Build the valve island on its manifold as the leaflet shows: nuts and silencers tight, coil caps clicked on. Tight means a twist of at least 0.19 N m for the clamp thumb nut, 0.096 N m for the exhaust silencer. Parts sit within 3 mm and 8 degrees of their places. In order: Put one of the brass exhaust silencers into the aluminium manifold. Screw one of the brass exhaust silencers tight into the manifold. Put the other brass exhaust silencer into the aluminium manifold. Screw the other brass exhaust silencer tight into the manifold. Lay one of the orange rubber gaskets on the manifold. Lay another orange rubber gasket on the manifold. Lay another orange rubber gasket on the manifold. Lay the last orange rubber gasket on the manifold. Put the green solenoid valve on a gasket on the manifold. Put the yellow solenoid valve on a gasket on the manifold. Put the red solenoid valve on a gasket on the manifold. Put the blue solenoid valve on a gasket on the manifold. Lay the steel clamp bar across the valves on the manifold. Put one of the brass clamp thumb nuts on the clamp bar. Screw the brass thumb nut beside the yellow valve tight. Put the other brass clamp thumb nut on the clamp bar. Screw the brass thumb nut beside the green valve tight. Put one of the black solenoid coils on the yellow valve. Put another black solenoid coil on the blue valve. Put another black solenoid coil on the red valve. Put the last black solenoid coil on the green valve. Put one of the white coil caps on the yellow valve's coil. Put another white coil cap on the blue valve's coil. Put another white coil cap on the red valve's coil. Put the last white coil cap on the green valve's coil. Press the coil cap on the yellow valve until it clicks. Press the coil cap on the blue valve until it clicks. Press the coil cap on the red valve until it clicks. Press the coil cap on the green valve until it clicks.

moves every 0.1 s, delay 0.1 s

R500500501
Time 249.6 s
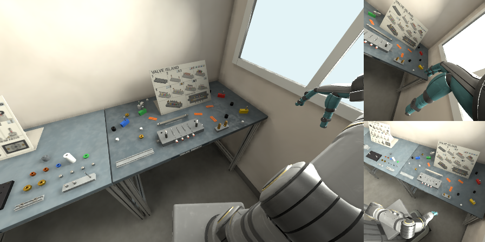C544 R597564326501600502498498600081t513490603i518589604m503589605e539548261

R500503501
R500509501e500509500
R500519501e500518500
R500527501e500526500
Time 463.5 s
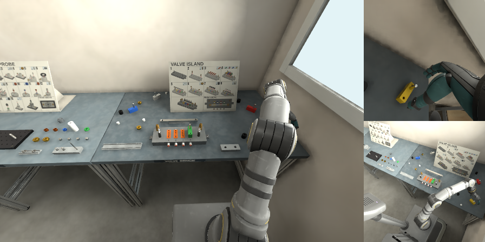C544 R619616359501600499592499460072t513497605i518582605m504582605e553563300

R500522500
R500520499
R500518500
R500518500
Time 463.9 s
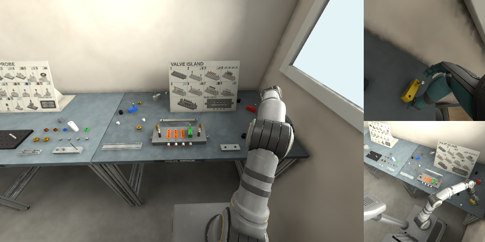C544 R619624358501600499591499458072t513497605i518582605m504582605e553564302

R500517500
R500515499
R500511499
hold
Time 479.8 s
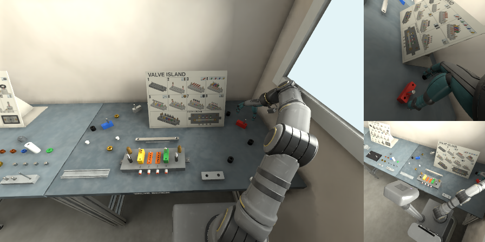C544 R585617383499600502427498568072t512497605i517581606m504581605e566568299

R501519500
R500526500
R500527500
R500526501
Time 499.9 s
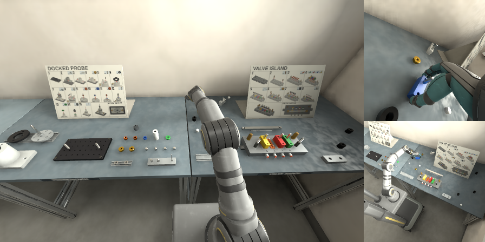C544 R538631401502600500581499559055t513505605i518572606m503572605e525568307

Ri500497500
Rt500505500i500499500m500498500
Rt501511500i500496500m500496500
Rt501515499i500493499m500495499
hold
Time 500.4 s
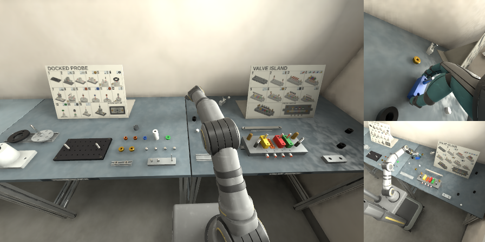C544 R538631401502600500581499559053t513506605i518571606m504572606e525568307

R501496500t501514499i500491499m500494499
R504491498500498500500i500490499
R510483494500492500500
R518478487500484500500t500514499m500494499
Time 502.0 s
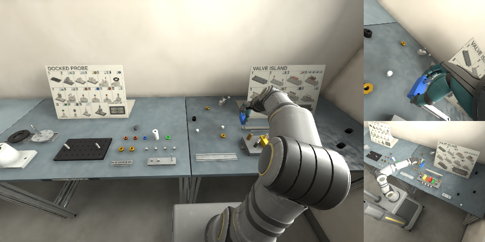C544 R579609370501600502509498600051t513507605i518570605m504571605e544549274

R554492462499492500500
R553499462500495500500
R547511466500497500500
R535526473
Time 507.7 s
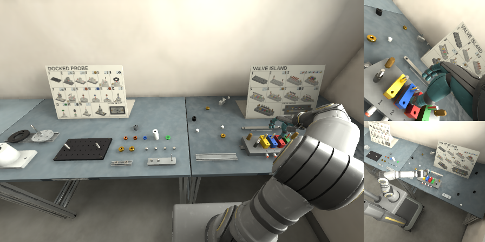C544 R607611352501600502496498600050t513507605i518569605m504570605e551551275

R507512557t500508500i500495500m500495500
R506527551t500503500i500497500m500496500
R504532540t500503500i500497500
R503528529m500498500
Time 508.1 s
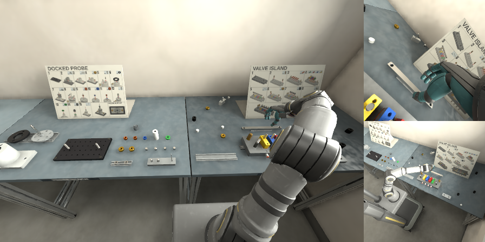C544 R609615370500600501495499600034t513516605i518562605m504562605e558556286

R502518517t500507498i500495499m500497499
Rt500502500i500499500m500499500
Rt499500500i500501500m500501500
Rt500498501
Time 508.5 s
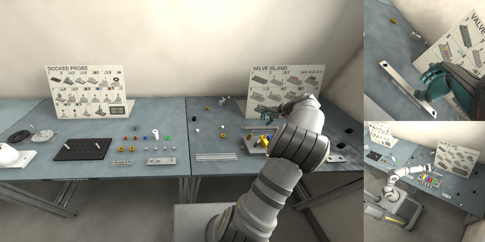C544 R610621375500600502496498600028t513520604i518559605m504560605e561561292

Rm500501500
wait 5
R500509499500501500500
R500517498500502500500
R500523499
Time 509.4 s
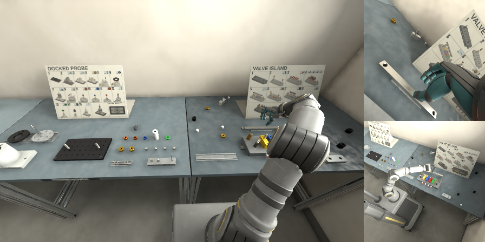C544 R610622375501600502496498600031t513518605i518561605m504561605e561561292

R500522500
R500520500500501500500
R500518500
R500515500
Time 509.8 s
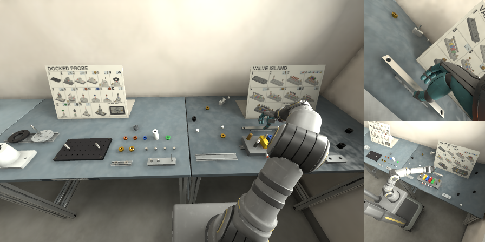C544 R610629375501600502497498600031t513518605i518561605m504561605e562561293

R501511500
hold
R500503500
hold
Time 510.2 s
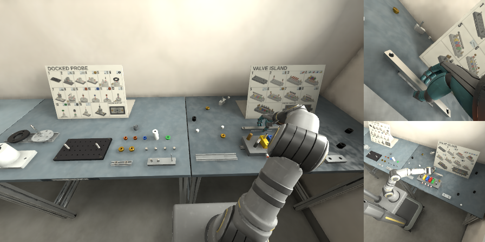C544 R610633375501600502498498600031t513518605i518561605m504561605e563562293

Rt500504500i500498500m500497500
Rt500506500i500496500m500495500
Rt500506500i500496500
Rt500505500i500496500m500495500
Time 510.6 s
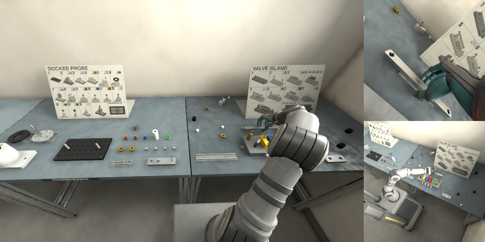C544 R610633375501600502498498600026t513521605i518560605m504559605e563562293

Rt500505500i500496500m500495500
Rt500505500i500496500m500495500
Rt500505500i500496500m500495500
Rt500501500i500496500m500500499
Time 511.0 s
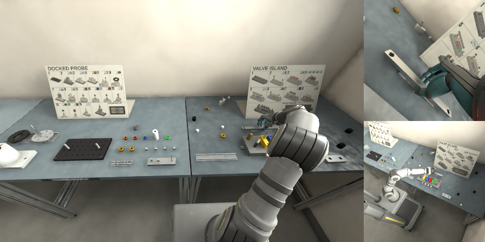C544 R610633375501600502498498600015t513526605i518555605m504553605e563562293

Ri500496500m500500499
Rt500505498i500499499m500497499
Rt501512496i499495498m500495499
Rt501518494i499492497m500493498
Rt502518494i499490497
hold
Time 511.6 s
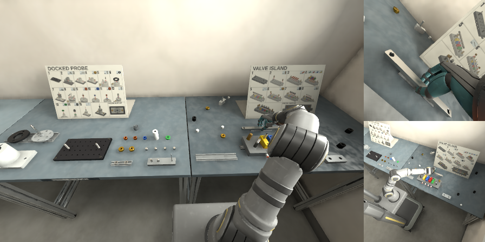C544 R610633375501600502498498600011t513529604i517552605m503553605e563562293

Rm500493498
R500496500
R500490500t501516494
R500483498
R500477494
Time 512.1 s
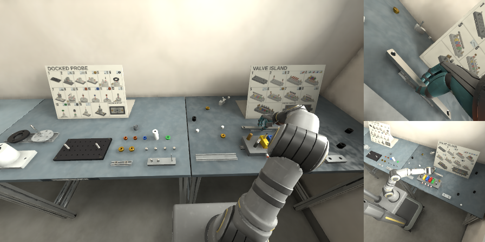C544 R610632375501600502498498600011t513529605i517553605m503552606e563562293

R500469484
R502462472
R502455461
R502451454
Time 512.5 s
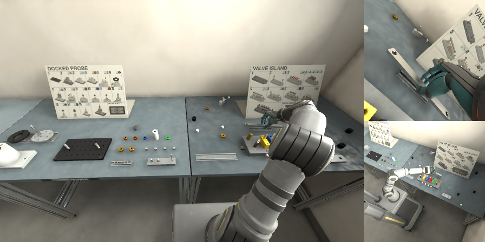C544 R610623371501600502498498600011t513529604i517553605m503552606e560558289

R501458449499500500500
R501472445
R500488449
R500500458
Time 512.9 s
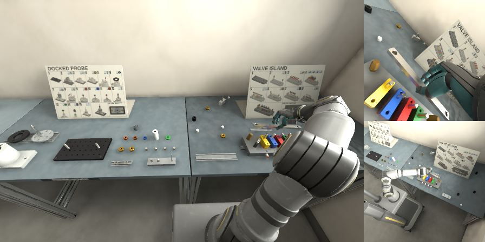C544 R611610354501600502498498600011t513529604i517553605m503552606e554552278

R500504472
hold
R500501495
hold
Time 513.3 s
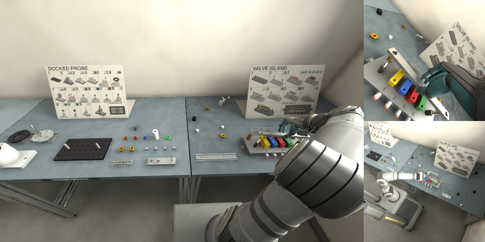C544 R611610343501600502498498600011t513529604i517553605m503552606e551550272

hold
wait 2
Rt499516494m501493496
hold
hold
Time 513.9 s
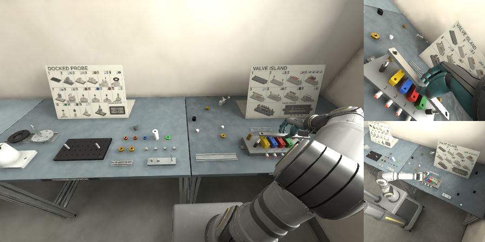C544 R611610343501600501498499600011t513529604i517553605m503552606e551550272

R500502500500497500500
R500504500500494500500
R500504500
R500503500
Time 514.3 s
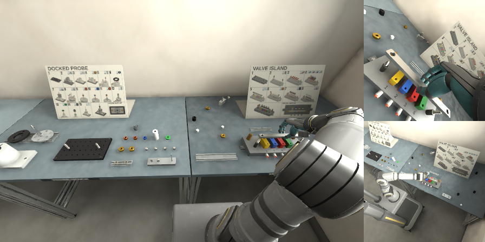C544 R610611343501600501495499600011t512529604i517553605m503553605e551550272

R500504500
R500505500
R500507501501500500500
R500508500503500500500
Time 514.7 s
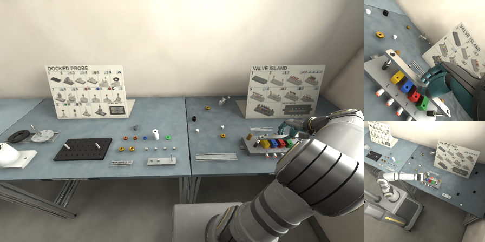C544 R611613342501600501493499600011t512529604i517553605m503553605e552550273

R500510499508500501500
R500510498513500501500t501515494
R500513498516500502500
R500514498516500501500
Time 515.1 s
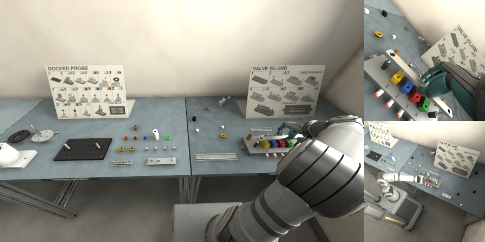C544 R611614343500600509493491599011t511529604i517552605m503553605e552550272

R500514499511500501500
R500509500t501506499i500494498m500498500
R500507500502500500500t501504499
R500505500
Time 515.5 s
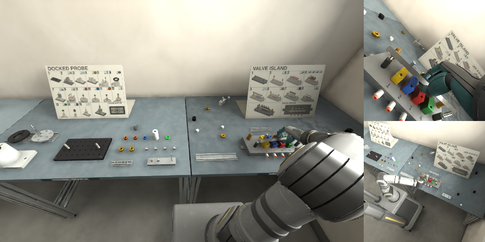C544 R610619343499597524493476597000t512538601i517547603m504547603e552550271

R500502500t502506498m500497499
Ri500494498
hold
hold
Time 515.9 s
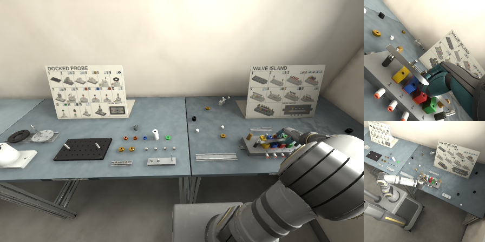C544 R610620342499597524493476597000t512537602i517546604m504546603e553550271

hold
Rm500497499
hold
hold
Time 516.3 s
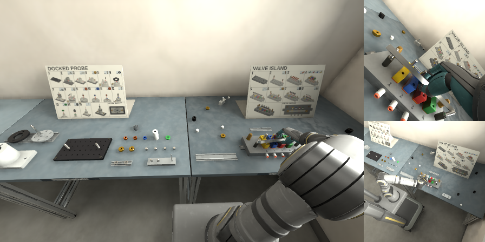C544 R610620342499597524493476597000t512537602i518546604m504546603e553550271

R501499500500498500500
R502499500500495500500
R503499500500494500500
R502500501500494500500t501505499i500496498
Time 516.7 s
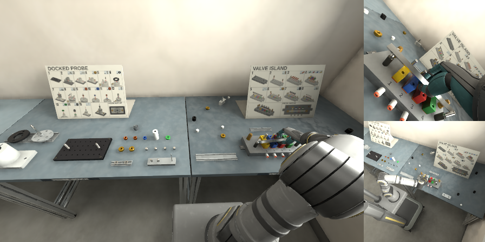C544 R611620342499597524490476597000t512537602i518546604m504545603e553550272

R501500501500496500500t500502500i500498500m500499500
Rt500499500i500501500m500501500
Ri500502500m500502500
Rt500498500i500502500m500503500
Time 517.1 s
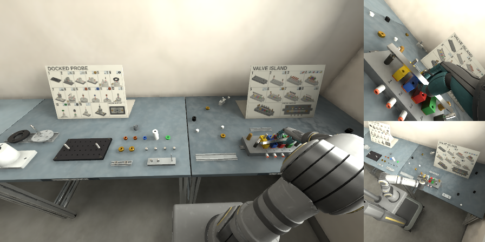C544 R611621342497597524486476596000t512536603i518547604m504546604e555551273

Rt500498500i500503500m500503500
Rt500493500i500506500m500506500
Rt500490501i500509501m500508501
Rt501488501i500508501m500508501
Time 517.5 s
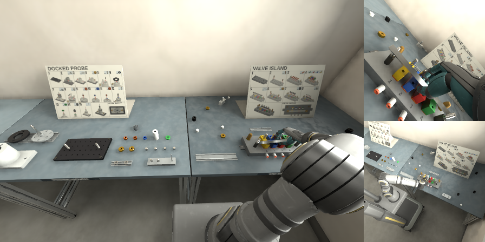C544 R611620342497597524486476596009t512530603i518552604m503552604e555551273

Rt501491501i500505501m500505501
Rt500496501i500501501m500501501
Rt500500501m500499500
Rt500501500i500499500m500499500
hold
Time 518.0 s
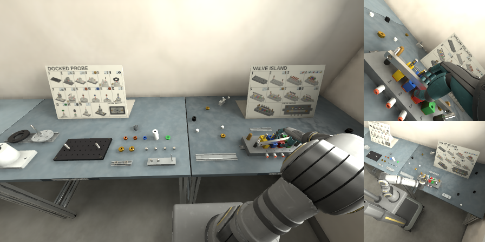C544 R611620342497597524486476596024t513521605i518557606m503557605e555551273

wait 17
R501499501500499500500t500504500i500497500m500496500
R501498502500498500500t500503500i500499500m500499500
R502498502500497500500t501508498i500495499m500497499
R502499502500497500500t501514496i500492498m500495498
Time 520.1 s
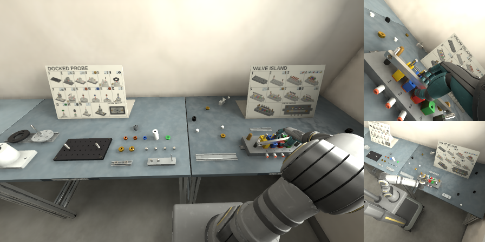C544 R611620343497597524485476596019t513524604i518555605m503555605e555551273

Rt500501500i500499500m500498500
R501500501t500499500i500501500m500500501
Rt500503499i500497499m500498500
R500500501t501509497i500493498m500496498
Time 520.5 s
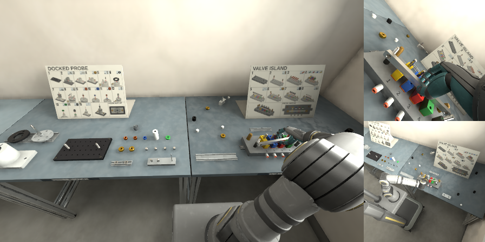C544 R612620343497597524482476595010t513529603i518552605m503553605e556552274

Rt501511497i500492498
Rt500505499i500496499m500498499
hold
Ri500497499m500498500
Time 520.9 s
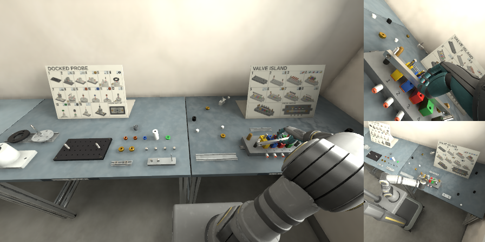C544 R612620343497597524482476595001t514535602i518548604m503550604e556552274

Rt500503499
Rt500505499i499495499
Rt500506498m500497499
Rt500508497i499493498
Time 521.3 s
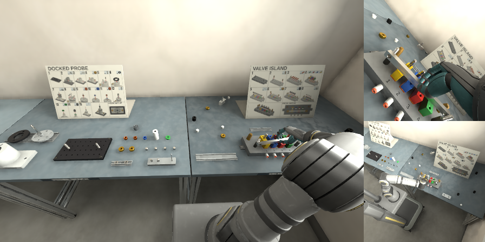C544 R612619343497597524482476595002t514535602i518548604m503549604e556552274

hold
Rt500508497i500492497m500497499
Rm500496499
hold
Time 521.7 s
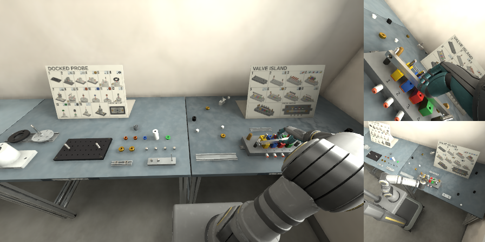C544 R612619343497597524482476595000t515537601i517549605m503549604e556552274

hold
hold
Rt500508497
hold
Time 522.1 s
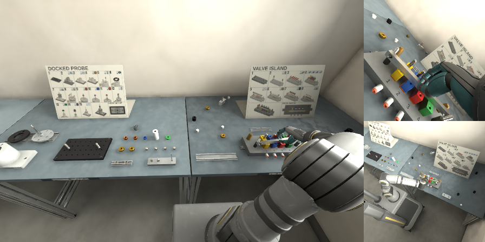C544 R612619343497597524482476595000t515536602i517549605m503549605e556552274

hold
R500499501
R500497501t500509497
R500494500
